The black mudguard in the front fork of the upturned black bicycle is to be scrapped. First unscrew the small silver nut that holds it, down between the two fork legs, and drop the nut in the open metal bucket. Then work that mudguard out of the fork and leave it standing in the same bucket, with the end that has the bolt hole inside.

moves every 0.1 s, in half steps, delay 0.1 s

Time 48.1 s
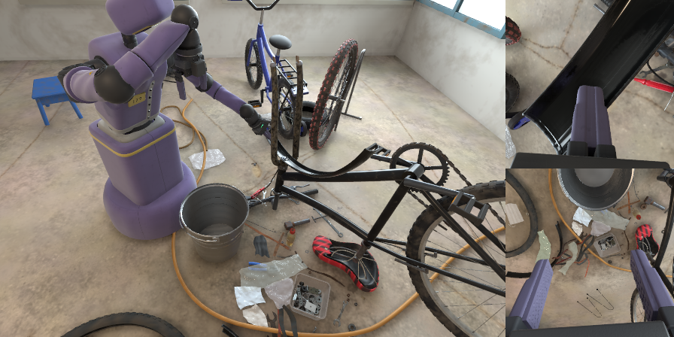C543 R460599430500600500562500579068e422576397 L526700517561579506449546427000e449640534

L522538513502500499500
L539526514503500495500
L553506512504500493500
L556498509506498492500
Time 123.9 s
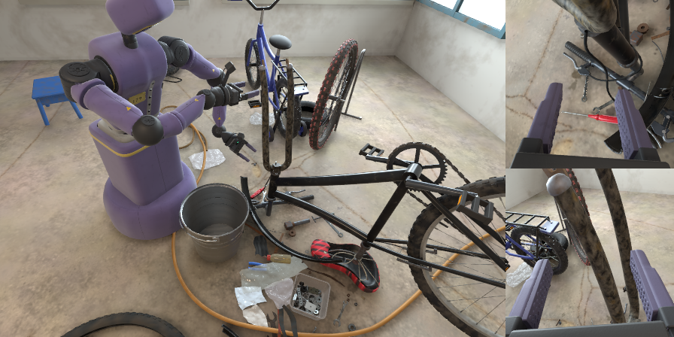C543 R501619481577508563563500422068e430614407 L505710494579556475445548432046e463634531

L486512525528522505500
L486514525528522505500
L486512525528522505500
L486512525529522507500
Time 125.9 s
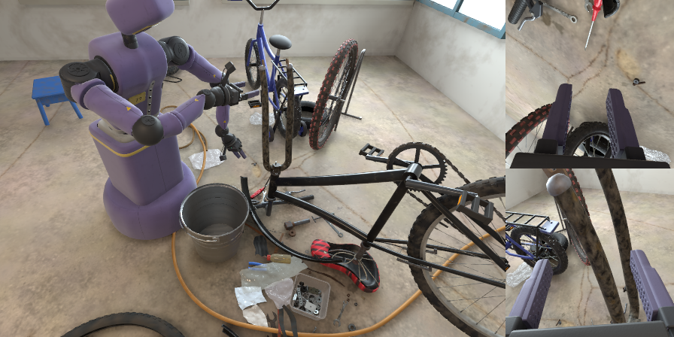C543 R501619481577508563563500422068e430614407 L493731517550587503427540555030e467635525

hold
hold
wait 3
R514500519500500500489
R528502536500500500477
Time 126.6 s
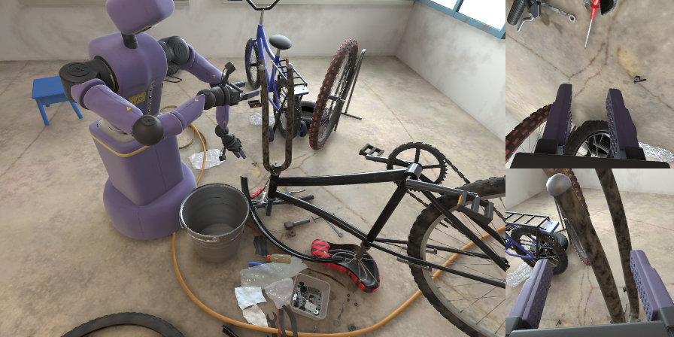C543 R502619481577508563563500422068e431614409 L493731517550587503427540555030e467635525

R533504539
R532504535500500500472
R529502531
R526500526500502500468
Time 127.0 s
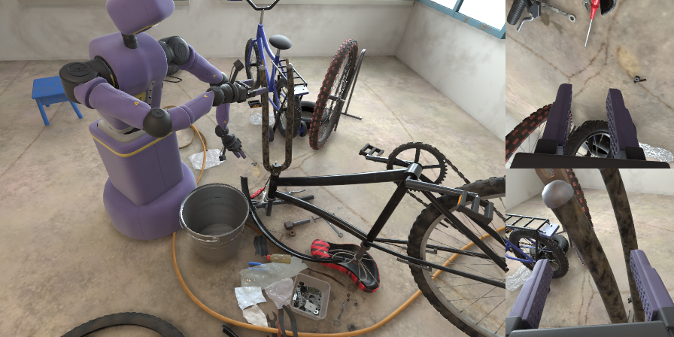C543 R509620489577508563563500423068e435614417 L493732517550587503427540555030e467635525

R522500521
R519500518
R511500509
hold
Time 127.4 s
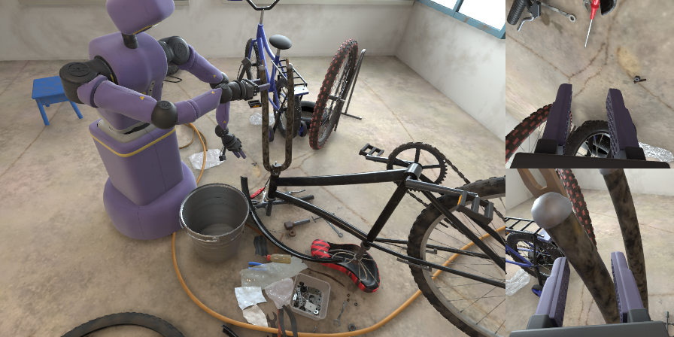C543 R515620494578508563563500422036e437613426 L493732517550587503427540555030e467635525

hold
R496498499500500500464
hold
hold
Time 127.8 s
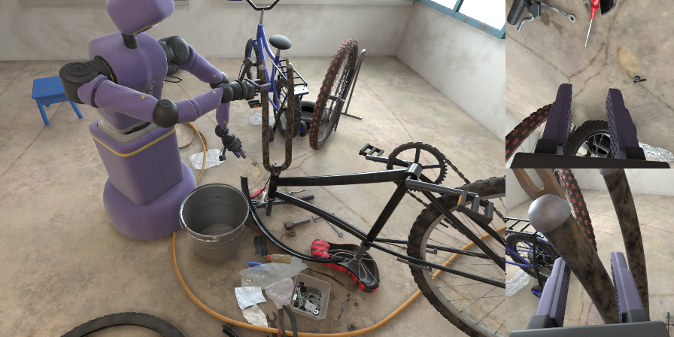C543 R515620495577508563563500422029e437613426 L493731517550587503427540555030e467635525

hold
hold
hold
hold
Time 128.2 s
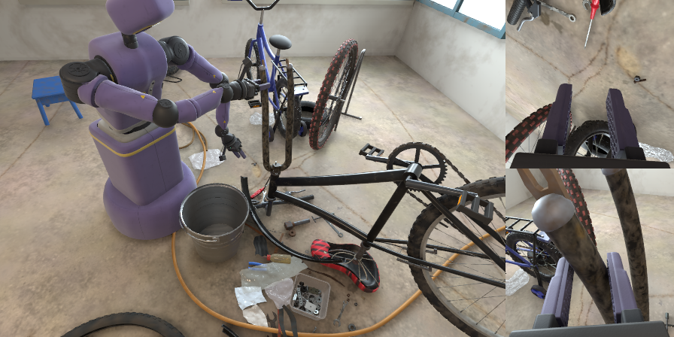C543 R515620495577508563563499422029e437613426 L493731517550587503427540555030e467635525

R504494493502502501500
R509490489502504501500
R512484484
R510482485505506503500
